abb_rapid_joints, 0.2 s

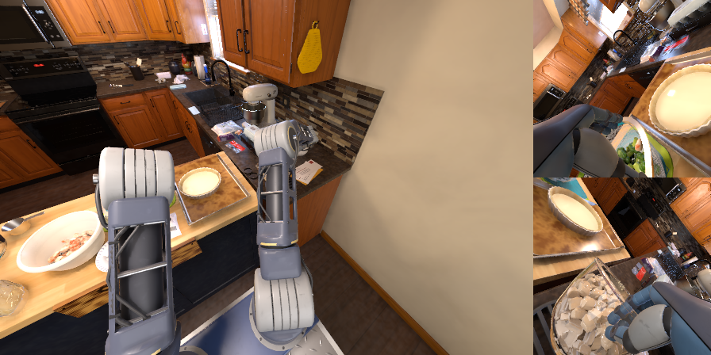R joints 30 53 -33 76 74 62 -102, 690 -528 1120, 1 2 -100, 98 22 1, 0, tips 11 30 104, 18 43 104, 2 43 105, -12 46 103. L joints -34 42 -36 102 -56 -26 67, 822 15 1139, 25 -7 -97, -93 25 -26, 81, tips 13 10 103, 18 -89 104, 3 -89 105, -11 -90 102. Torso joints 705. Camera 132 -48 1701, 60 -41 -69, -56 -83 0
T_ROB_R: MoveAbsJ [29.5,52.5,-33.2,76.1,73.7,61.7,-102.0], vmax, fine, tool0;
T_ROB_R: g_MoveTo 0.3;
T_ROB_R: Set_thumb [11.3,30.4,103.8];
T_ROB_R: Set_index [18.0,43.3,104.4];
T_ROB_R: Set_middle [2.1,43.4,104.6];
T_ROB_R: Set_ring [-11.8,45.5,103.2];
T_ROB_L: MoveAbsJ [-33.7,41.9,-35.8,102.4,-56.4,-25.6,66.8], vmax, fine, tool0;
T_ROB_L: g_MoveTo 80.6;
T_ROB_L: Set_thumb [12.6,10.3,103.3];
T_ROB_L: Set_index [17.8,-89.0,104.3];
T_ROB_L: Set_middle [3.4,-89.5,105.3];
T_ROB_L: Set_ring [-10.6,-90.1,102.1];
Set_torso [704.8];

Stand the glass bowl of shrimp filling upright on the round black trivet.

T_ROB_R: MoveAbsJ [32.8,50.5,-30.2,81.2,78.6,61.3,-110.2], vmax, fine, tool0;
T_ROB_R: g_MoveTo 0.0;
T_ROB_R: Set_thumb [17.8,64.2,84.2];
T_ROB_R: Set_index [15.6,24.2,94.5];
T_ROB_R: Set_middle [4.2,35.2,99.0];
T_ROB_R: Set_ring [-10.1,37.7,99.4];
T_ROB_L: MoveAbsJ [-33.8,42.1,-35.8,102.4,-56.1,-25.8,66.6], vmax, fine, tool0;
Set_torso [706.2];
